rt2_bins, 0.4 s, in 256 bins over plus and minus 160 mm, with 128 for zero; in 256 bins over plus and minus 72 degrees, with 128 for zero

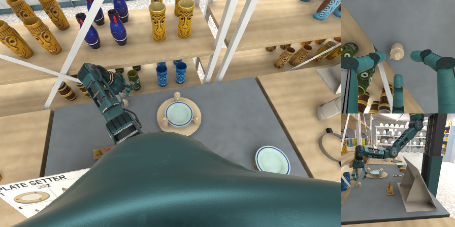R 575 164 81, 0 0 -100, -53 85 0, 51, tips 0 -34 153, 29 17 152, -30 17 153. Base. Camera 92 -11 775, 44 -8 -89, -17 -99 0

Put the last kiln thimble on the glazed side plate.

0 130 128 118 128 128 128 166 128 128 128 128 128 128 128 128 128 128 128 128
